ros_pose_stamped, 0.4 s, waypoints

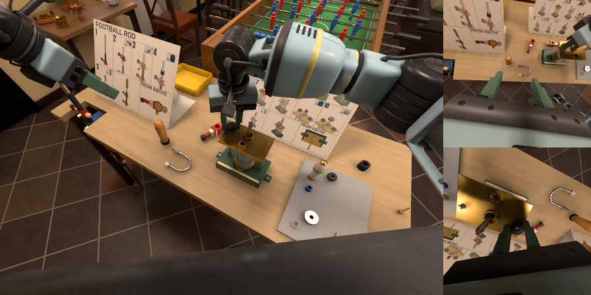R 540 -70 175, 0 0 -100, 1 100 0, 27. L 543 207 324, 35 -36 -87, -71 -71 0, 60. Base. Camera 175 -7 580, 58 -6 -81, -10 -100 0
right_pose: {position: {x: 0.5402, y: -0.0698, z: 0.1754}, orientation: {x: -0.004, y: -1.000, z: 0.001, w: 0.001}}
right_gripper: {position: 0.0267}
left_pose: {position: {x: 0.5432, y: 0.2075, z: 0.3243}, orientation: {x: 0.892, y: -0.371, z: 0.239, w: 0.100}}
left_gripper: {position: 0.0595}
base: {forward: 0.0000, left: 0.0000, turn_left: 0.000}

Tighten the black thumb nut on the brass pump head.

right_pose: {position: {x: 0.5402, y: -0.0697, z: 0.1754}, orientation: {x: -0.427, y: -0.904, z: 0.000, w: 0.002}}
right_gripper: {position: 0.0178}
left_pose: {position: {x: 0.5432, y: 0.2073, z: 0.3243}, orientation: {x: 0.892, y: -0.371, z: 0.239, w: 0.100}}
base: {forward: 0.0001, left: 0.0001, turn_left: 0.000}
